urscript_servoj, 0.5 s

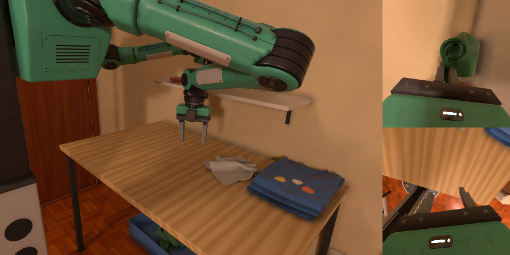R joints 59 58 -92 127 59 -79 43, 393 -243 263, 0 -1 -100, 50 -87 1, 66. L joints 62 17 -55 69 9 -42 -43, 906 90 505, 94 -16 -30, -30 5 -95, 10. Torso joints 877. Base. Camera -224 -808 584, 69 65 -32, 69 -72 4
servoj([1.0255, 1.0144, -1.6011, 2.2222, 1.0289, -1.3709, 0.7514]) # right
rq_move(102) # right
servoj([1.0776, 0.2896, -0.9565, 1.2130, 0.1521, -0.7403, -0.7425]) # left
rq_move(232) # left
set_torso([0.877])
set_base([0.000, 0.000, 0.0000])

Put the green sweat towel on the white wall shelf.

servoj([0.9988, 0.3078, -0.9402, 1.3301, 0.0354, -0.8237, -0.6661]) # left
rq_move(240) # left
set_base([0.000, 0.000, 0.0001])
